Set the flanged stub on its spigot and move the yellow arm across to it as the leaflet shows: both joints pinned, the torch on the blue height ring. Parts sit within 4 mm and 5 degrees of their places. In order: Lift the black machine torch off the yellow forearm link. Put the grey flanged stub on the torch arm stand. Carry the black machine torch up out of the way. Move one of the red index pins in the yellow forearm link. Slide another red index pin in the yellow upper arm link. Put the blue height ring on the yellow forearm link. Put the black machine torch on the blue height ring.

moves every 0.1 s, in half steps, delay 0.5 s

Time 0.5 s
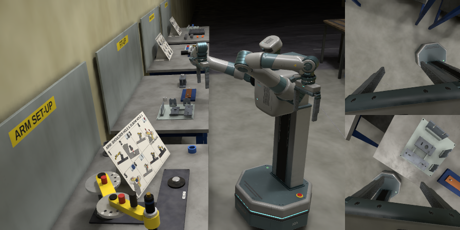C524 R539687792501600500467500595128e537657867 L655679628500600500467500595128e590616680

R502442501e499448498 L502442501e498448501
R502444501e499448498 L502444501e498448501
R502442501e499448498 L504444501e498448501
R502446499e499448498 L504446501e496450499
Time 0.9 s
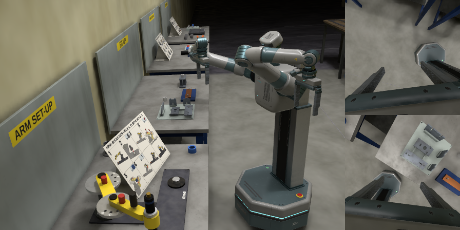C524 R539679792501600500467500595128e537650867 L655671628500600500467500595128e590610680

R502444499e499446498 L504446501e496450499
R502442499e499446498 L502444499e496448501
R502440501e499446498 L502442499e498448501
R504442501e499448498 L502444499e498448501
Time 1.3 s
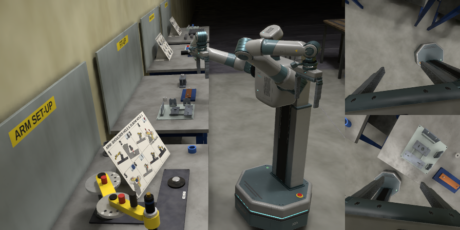C524 R539668792501600500467500595128e537639866 L655660628500600500467500595128e590598680

R504444501e499448498 L502444501e498450501
R504448501e498450499 L502448501e496452501
R502446501e498448499 L502446501e496452501
R502446501e498448499 L504446501e496450501
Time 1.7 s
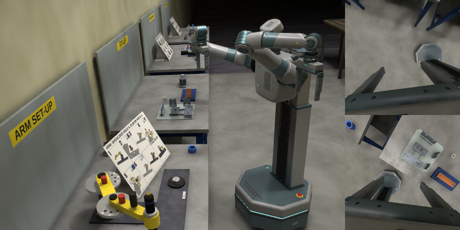C524 R539659792501600500467500595128e537629866 L655650628500600500467500595128e590589680

R502442499e499446498 L504444501e498448501
R502444499e499448498 L504446501e498450501
R504446499e499450498 L502448501e496452501
R502446501e499450498 L502446501e496452501
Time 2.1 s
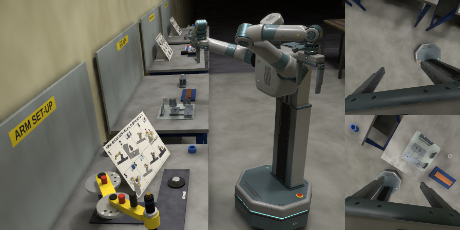C524 R539650792501600500467500595128e537620866 L655641628500600500467500595128e590580680

R502446501e499448498 L502446501e496450501
R502446501e498448499 L502446499e496450499
R504452501e498450499 L504452499e494452498
R504460501e498458501 L504462499e494458498
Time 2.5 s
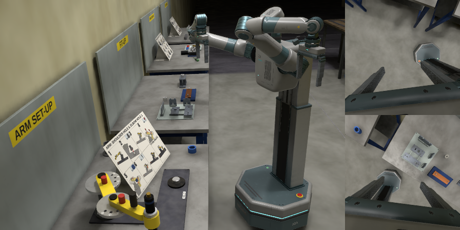C524 R539641792501600500467500595128e537611866 L655632628500600500467500595128e590571680

R504474501e498472499 L504474501e494472500
L502486501
R502494501
hold
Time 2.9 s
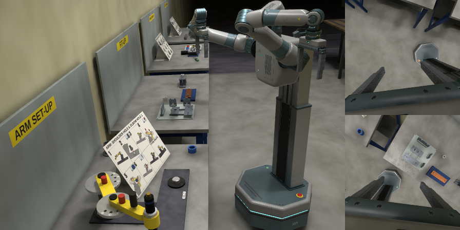C524 R539632792501600500467500595128e537602866 L655624628500600500467500595128e590562680

hold
hold
hold
B501501500
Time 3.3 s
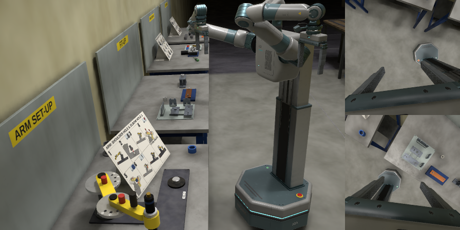C524 R539628792501600500467500595128e537599867 L655620628500600500467500595128e590558680

B503504500
B505509499
B508513498
B511517498
B514522498
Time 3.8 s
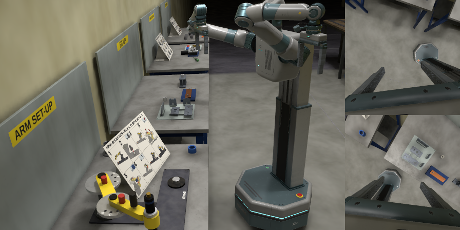C524 R539628792501600500467500595128e537599867 L655619628500600500467500595128e590558680

B517526498
B520530497
B522533496
B524537496
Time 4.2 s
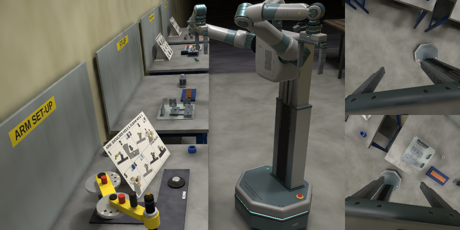C524 R538628790501600500468501595128e536599863 L654619625500600500468500595128e589558676

B526540496
B529544496
B531547495
B532550495
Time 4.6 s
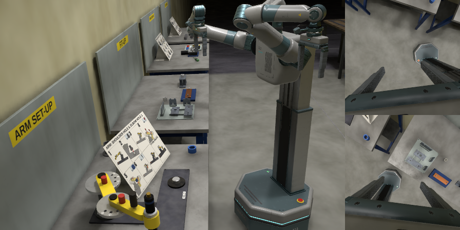C524 R534628776501600500468500595128e533599848 L649619610500600500469500595128e583558660

B534552495
B536554494
B537557494
R502498499 B538559494
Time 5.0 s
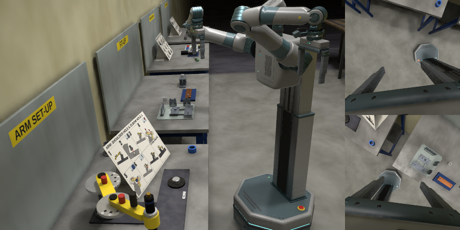C524 R530628760501600500469500595128e530599834 L643619593500600500470500595128e579558646

B539560494
B540561494
B541562494
B542563493
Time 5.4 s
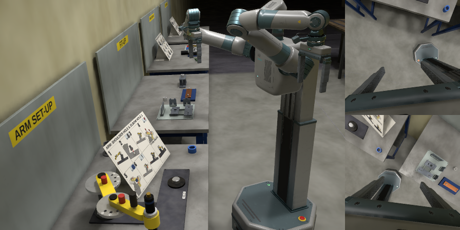C524 R523628736501600500471500596128e524599810 L633619567500600500471500596128e570558621

B542563493
B541563494
B541563494
B541563493
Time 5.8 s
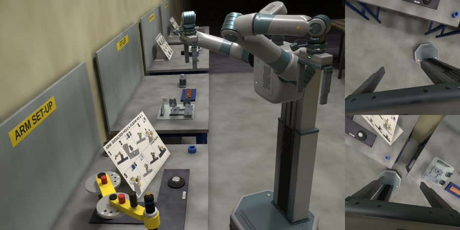C524 R515628708501600500473500596128e517599783 L622619538500600500473500596128e560558593

B541562493
B540560494
B538559494
B537557494
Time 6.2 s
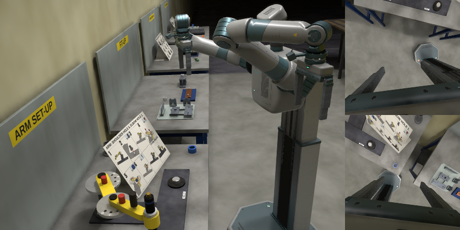C524 R504628676501600500475500597128e508599747 L608619504501600500475500597128e545558557

B536555494
B535553495
B533551495
B531548495
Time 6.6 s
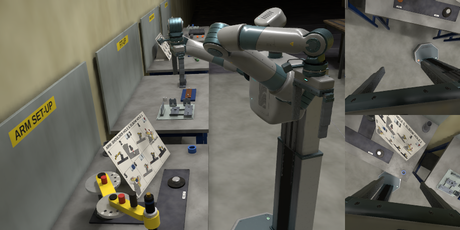C524 R495628649501600500477500597128e499599720 L595620474500600500477500597128e534558529

B529545496
B527542496
B525538496
B523534496
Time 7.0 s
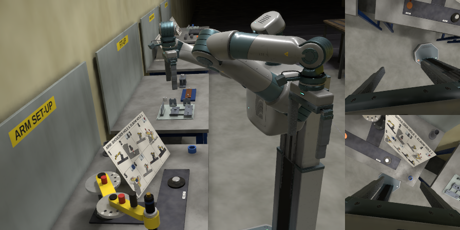C524 R487628627501600500478500598128e494599702 L584619451500600500478500598128e525558510

B520531497
B518527497
B515523498
B512518498
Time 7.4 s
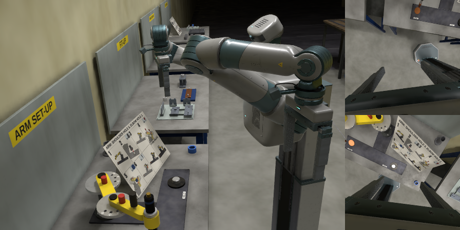C524 R479628607501600500480500598128e487599681 L574620429500600500480500598128e516558489

B509514498
B507510499
B504506500
hold
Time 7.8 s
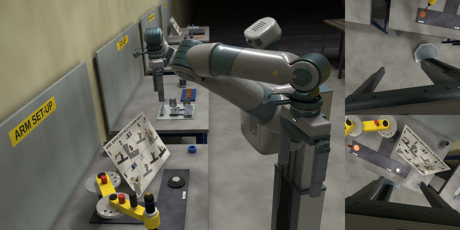C524 R473628592501600500481500598128e481599665 L566620413500600500481500598128e508558472

hold
hold
hold
hold
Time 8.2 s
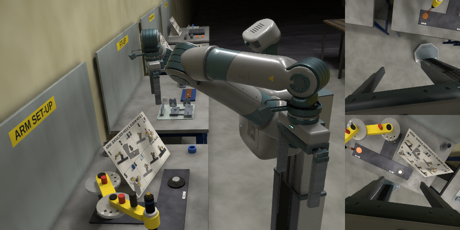C524 R471628586501600500481500598128e480599660 L563620407500600500481500598128e506558468

hold
hold
hold
hold
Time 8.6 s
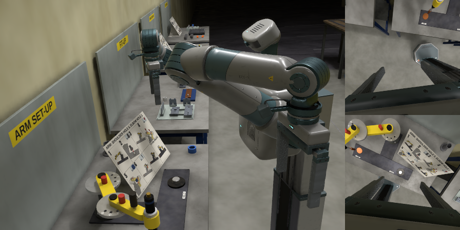C524 R471628586501600500481500598128e480599660 L563619407500600500481500598128e506558468

R496504509500500500460e508498510 L511494513502500499460
R485514519500502500460e519492524 L520486526503500497460
R464528536499504502460e536486545 L540472552508502492460
R445540552499506504490e547484556 L559460573512502487468
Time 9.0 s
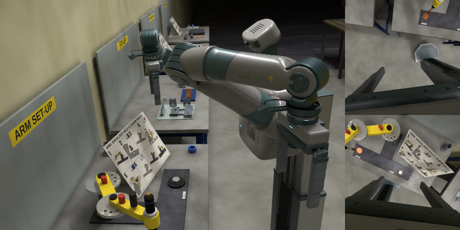C524 R471628586501600500481500598128e479599660 L563619407500600500481500598128e506558468

R432552569499508504500e554490562 L575448594515500481500
R423560579498510506500e548510560 L578438605516500479500
R419566586498512506500e540530554 L574430612519500476500
R415568587500512508500 L566426619519498476500
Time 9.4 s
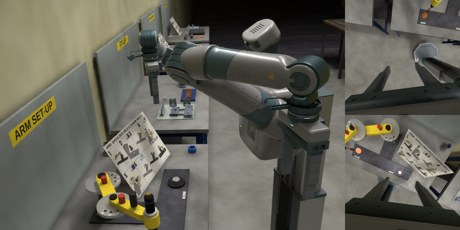C524 R469629588501600500481500598088e481598662 L565618409502600501481499598088e506557468

R415570587500514508500 L558426625521496475500e495500565
R416568585500516508500 L551428629522494473500e489510565
R418566586501518511500 L538430632524492473500e468536541
R418568586501518511500 L521432634525490476500e447568513
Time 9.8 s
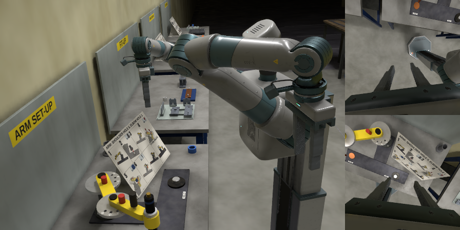C524 R456640600499600499487501599082e490598674 L577608427513599510481493598056e509553477

R416572583501518511500 L496436633524488479500e433592487
R415574581501518511500 L472444631525488482500e430604475
R415576579501520511500 L448454627522486487500e432612468
R417576582501520511500 L428466618521484491500e436616460
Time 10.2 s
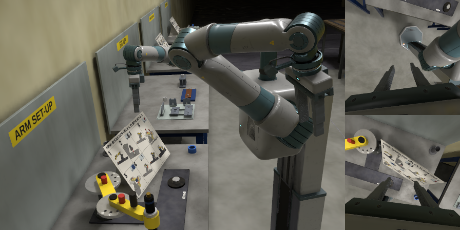C524 R441651615495600499496501600082e495605680 L585596448526594521477485596056e508553487

R419578582503520511500 L410482607518484496500e440624451
R423576581503518511500e494540498 L399496591515484498500e450622456
R432568569503516511500 L401508569512488501500e459620427
R444558558502514509500 L411514547510490503500e478616372
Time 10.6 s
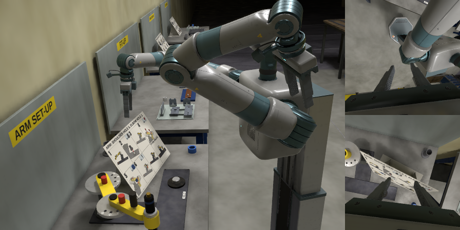C524 R427664629491600500506501600082e497611683 L582586470534588534469477592056e497568485

R452548547502512507500 L423516534507492504500e499608332
R457548547502512507500 L422522523505492505500e521600309
R453556552502512507500 L410530520502492507500e543592306
R447566561502512509500 L394536520502490507500e556582316
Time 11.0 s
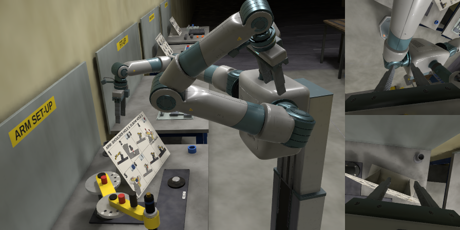C524 R415675641486599502515500599082e497615684 L568584485533585542462471588056e490582480

R441578569502512507500 L382548517502490509500e566574335
R434584572502514507500 L376558509501492511500e568566359
R432586571502514507500 L374566498498492514500e569554378
R432586569502512507500 L373570489496492515500e566542397
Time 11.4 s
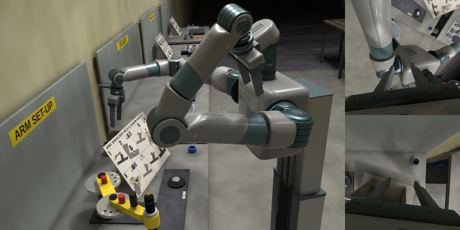C524 R405686651483598504523500597082e495621682 L553588492529584545459468586056e491602450

R440584563502510507500 L373572479495494517500e565532411
R451582553502508507500 L375574471493494517500e559528426
R467574539 L377576464491496518500e551524439
R484566523 L379578458489496520500e549514447
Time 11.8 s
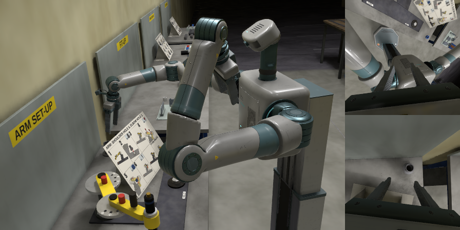C524 R396698661481598506530500595082e493624680 L535595495524585546457467584056e498610430

R494550509 L382580453485498519500e551504447
R500538500501502502500 L388586446483498518500e552496450
R503520497 L394586439480500520500e551482455
L397590434476502519500e548474461
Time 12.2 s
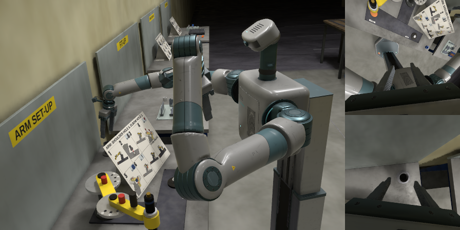C524 R386713672479597507535500594082e486631672 L514607492516589544458466584056e509616415

L405594428475506518500e544468466
L410598425471510515500e536466474
L418602425470514513500e527462484
R502498499 L428606429466516510500e514464495
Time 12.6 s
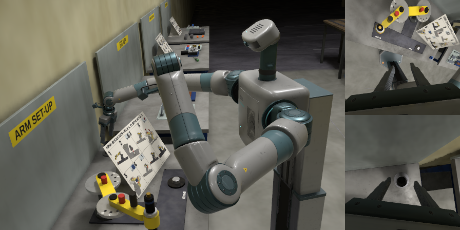C524 R384722674478597508536500593082e483637668 L492622484507594535461471587056e519616405

L443600440469518506500e499482504
L459588452472520503500e487502509
L477568469479516501500
L488548482485512500500
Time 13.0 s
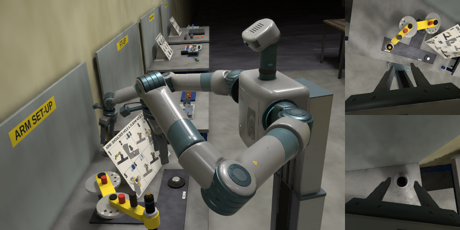C524 R384722673477597509536500593082e484637668 L478636474501598522466480592056e524612401

L498526491
L501510496496504501500
L503502497
hold
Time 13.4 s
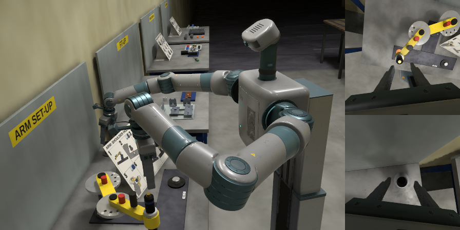C524 R384722674477597509536500593082e484637668 L469653465500600505477495597056e525608400

hold
hold
hold
R505494497 L505498497
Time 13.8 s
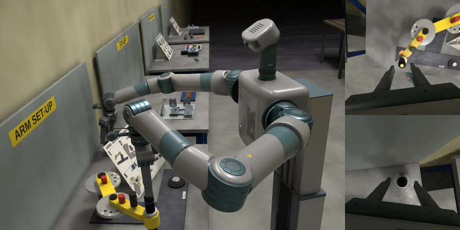C524 R384722673477597509536500593082e484637668 L468657464500600500481500598056e523610401

hold
R505492497
R505494497
L504498499
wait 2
R501506498 L503510497
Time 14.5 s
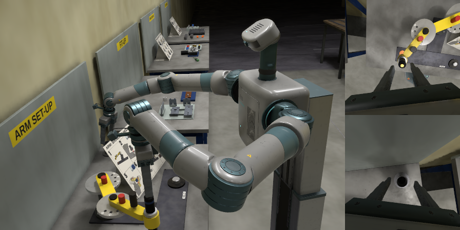C524 R385722673477597508536500593082e484637669 L468657463500600500481500598056e524610401

R498516499 L501526496
R497530497 L499548496
R499540498 L499562498
R499546496 L501572498
R501546498 L502572499
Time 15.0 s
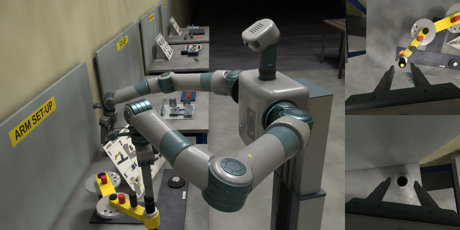C524 R385722673477597509536500593082e484637669 L468658463500600500481500598056e524610401

R504540499 L502562499
R504528499 L504546499
R505516497 L504526499
hold
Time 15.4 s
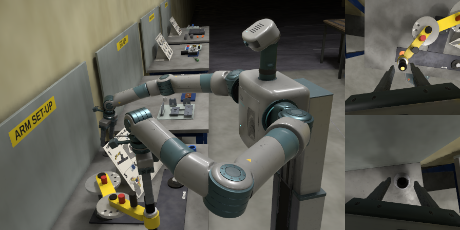C524 R384728673478597508536500593082e482640666 L467667463500600500481500598056e524615401

hold
hold
hold
R504496499500500500460 L502498501502498501462
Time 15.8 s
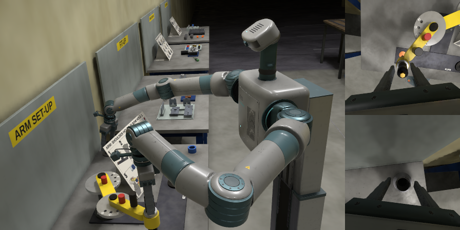C524 R384735673478597508536500593082e481644663 L468676463500600500481500598056e524620400

R506496500500500500460 L502496501
R506494502500500500473
R504492501 L502494501
R504480499 L502482501
R502462499 L502466501
